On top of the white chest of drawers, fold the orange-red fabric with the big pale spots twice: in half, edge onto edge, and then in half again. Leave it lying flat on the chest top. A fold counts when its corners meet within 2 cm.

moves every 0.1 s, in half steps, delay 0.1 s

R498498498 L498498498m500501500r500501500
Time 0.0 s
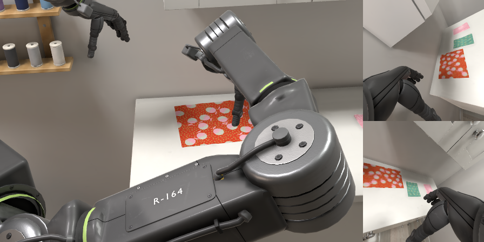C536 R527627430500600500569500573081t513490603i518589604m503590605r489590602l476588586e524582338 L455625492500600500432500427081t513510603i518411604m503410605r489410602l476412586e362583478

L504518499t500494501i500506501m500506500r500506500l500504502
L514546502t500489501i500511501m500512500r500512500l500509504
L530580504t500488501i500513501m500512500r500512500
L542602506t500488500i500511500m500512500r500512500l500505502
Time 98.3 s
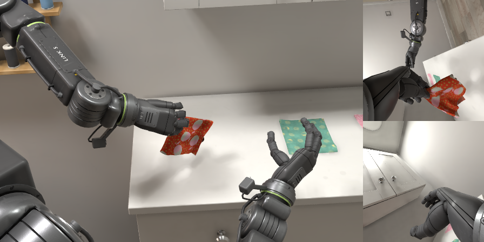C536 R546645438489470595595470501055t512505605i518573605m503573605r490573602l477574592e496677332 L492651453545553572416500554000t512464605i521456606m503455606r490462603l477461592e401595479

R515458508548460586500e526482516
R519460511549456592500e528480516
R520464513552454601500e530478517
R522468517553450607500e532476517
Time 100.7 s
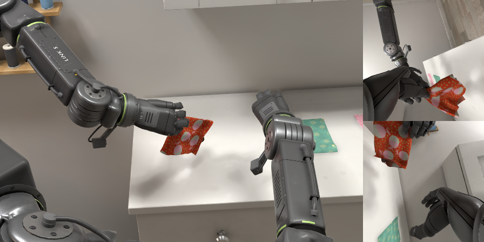C536 R541654457532571563455453576055t512505605i518573605m503573605r490573602l477574592e527637339 L492651453545553572416500554000t512464605i521456606m503455606r490462603l477461592e401595479

R487484480490506569500e509466493
R489482482491506561500e507472495
R492482485492506553500e505478495
R494482487494504544500e505478497
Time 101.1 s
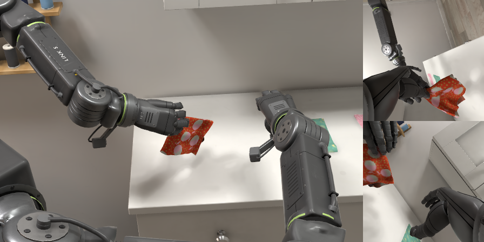C536 R538652453503582558479444580055t512505605i518573605m503573605r490573602l477574592e529630337 L492651453545553572416500554000t512464605i521456606m503455606r490462603l477461592e401595479

R496482489497504536500e503486496
R497484491498504526500e502488498
R497490493497502518500e500494498
hold
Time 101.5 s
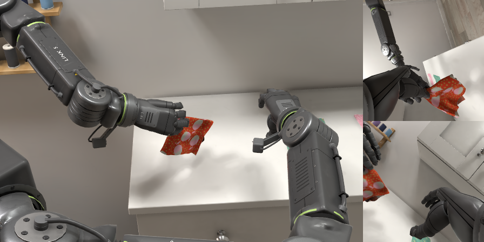C536 R537649451487582556493443582055t512505605i518573605m503573605r490573602l477574592e530627336 L492651453545553572416500554000t512464605i521456606m503455606r490462603l477461592e401595479

hold
hold
R480494511491492505500i500499500m500499500r500499500
R464488523480484509500t500504500i500495500m500495500r500495500l500496500
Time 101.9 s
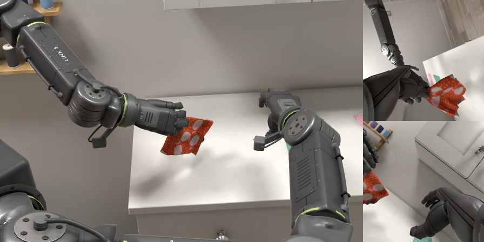C536 R537649451484582555494444583055t512505605i518573605m503573605r490573602l477574592e530626336 L492651453545553572416500554000t512464605i521456606m503455606r490462603l477461592e401595479

R451486533474476514500l500496500
R446486536469474516500i500496500m500495500r500495500l499498499
R442490534469474516500t500503500i500498500
R441494532469474516500t500501500m500499500r500499500l499500498
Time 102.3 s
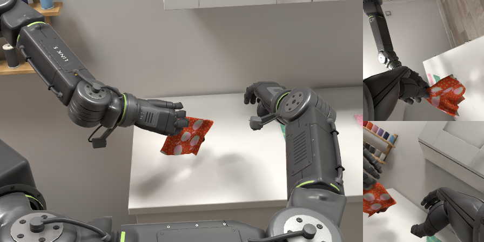C536 R529647456471587540487455589046t513509605i518568605m503567605r490568602l477569593e530624345 L492651453545553572416500553000t512464605i521456606m503455606r490462603l477461592e401595479

R441500530472474514500t500506500i500496500m500498500e483478584
R441506530471474516500t500501500i500499500m500499500l500499500e477482586
R444512526470474514500t500501500m500501500e471490587
R442518524469474516500m500501500e465498588
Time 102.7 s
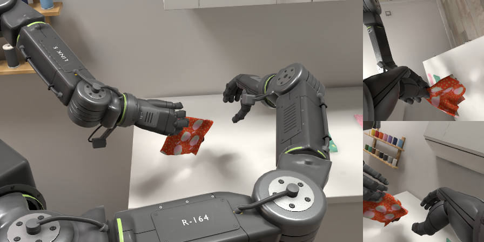C536 R519648461458589519476469592041t513512605i517565605m503566605r490567602l477569591e527620358 L492651453545553572416500553000t512464605i521456606m503455606r490462603l477461592e401595479

R445526518470474514500i500501500
R447532514472474514500
R455536505480482509500
R464538501
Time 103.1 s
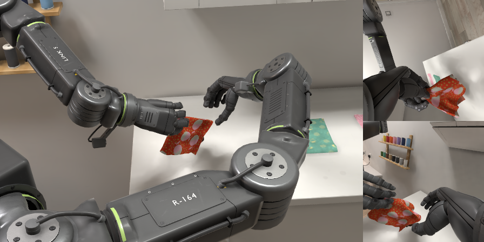C536 R510653464449586496464483592042t513512605i518566605m503567605r490567602l477569592e521620373 L492651453545553572415500553000t512464605i521456606m503455606r490462603l477461592e401595479

R473536494
R479530493
R486518496
hold
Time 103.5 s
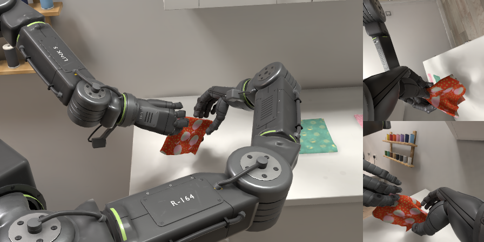C536 R505659463448585493462485591042t513512605i518566605m503567605r490567602l477569592e520624375 L492651453545553572416500554000t512464605i521456606m503455606r490462603l477461592e401595479

hold
hold
hold
hold
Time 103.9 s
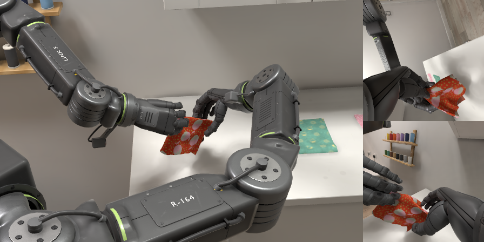C536 R505659464448585493462485591042t513512605i518566605m503567605r490567602l477569592e520624375 L492651453545553572416500554000t512464605i521456606m503455606r490462603l477461592e401595479

hold
R499498496
hold
hold
hold
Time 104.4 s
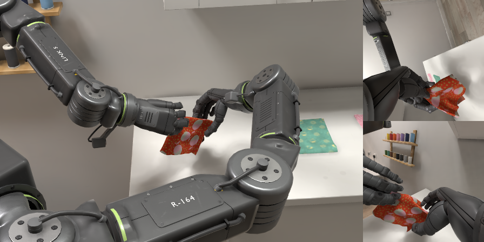C536 R505659463448585493462485591042t513512605i518566605m503567605r490567602l477569592e520624374 L492651453545553572416500554000t512464605i521456606m503455606r490462603l477461592e401595479

hold
Rt500503500i500497500m500497500r500497500l500496500
Rt500505500i500495500m500495500r500495500l500494500
Ri500495500m500495500r500495500l500494500
Rt500505500i500495500m500495500r500495500l500494500
Rt500505500i500495500m500495500r500495500l500495500
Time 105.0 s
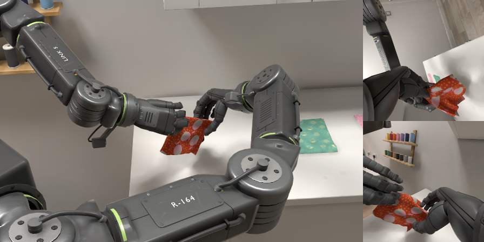C536 R505659463448585493462485591033t513516605i517562605m503562605r490562602l477563592e520624374 L492651453545553572416500554000t512464605i521456606m503455606r490462603l477461592e401595479

Rt500505500i500495500m500495500r500495500l500495500
Rt500505500i500495500m500495500r500495500l500495500
Rt500506500i500495500m500495500r500495500l500495500
Rt500505500i500495500m500495500r500495500l500495500
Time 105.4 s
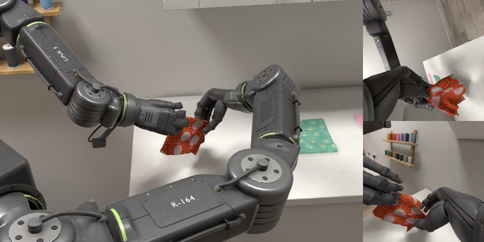C536 R505659463448585493462485591021t513522605i517555605m503556605r490556602l476556592e520624374 L492651453545553572416500554000t512464605i521456606m503455606r490462603l477461592e401595479

Rt500506500i500494500m500494500r500495500l500495500
Rt500506500i500494500m500494500r500495500l500495500
Rt500506500i500494500m500494500r500495500l501495500
Rt500506500i500494500m500494500r500495500l501495500
